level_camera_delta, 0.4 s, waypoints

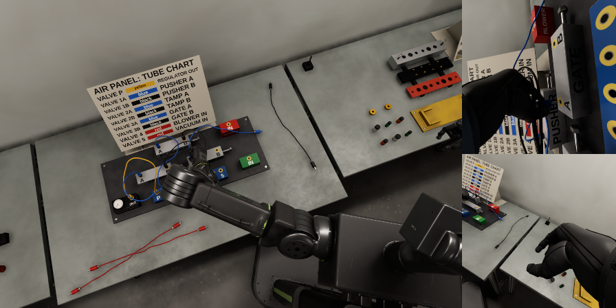R 644 840 348, -38 91 -18, -42 0 91, 15, tips 13 20 105, 13 58 105, 6 37 62, -8 34 55, -18 33 50. L -166 1134 413, -65 71 28, -34 6 -94, 5, tips 12 -26 105, 13 -49 105, 5 -38 55, -9 -36 49, -18 -35 44. Base. Camera 1220, -1 94 35, 100 1 0

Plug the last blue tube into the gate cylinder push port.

R500500500500500500499t500501500i500500500m500500500r500500499l500500499 L499510499502500499495t501491498i501508497m500500500r500501500l501500499 B500500500
